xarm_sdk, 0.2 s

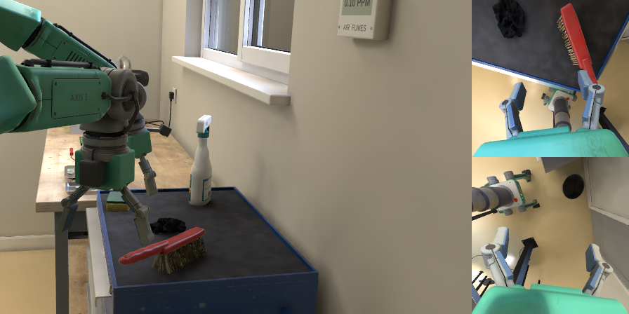R 450 -121 1184, 0 0 -100, 91 -42 0, 116. L 498 312 1134, 14 12 -98, 58 -81 -1, 87. Base. Camera 499 -927 1506, 17 96 -23, 99 -16 6
right.set_servo_cartesian([450.1, -120.6, 1184.3, 179.8, 0.1, 65.0])
right.set_gripper_position(850)
left.set_servo_cartesian([498.2, 312.3, 1133.7, -179.3, -10.5, 35.4])
left.set_gripper_position(636)
base.move(0.0, 0.0, 0.0)

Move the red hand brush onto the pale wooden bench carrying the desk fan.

right.set_servo_cartesian([450.0, -120.5, 1184.5, 179.8, 0.1, 65.0])
left.set_servo_cartesian([531.3, 288.8, 1106.0, -179.5, -12.5, 40.9])
left.set_gripper_position(613)
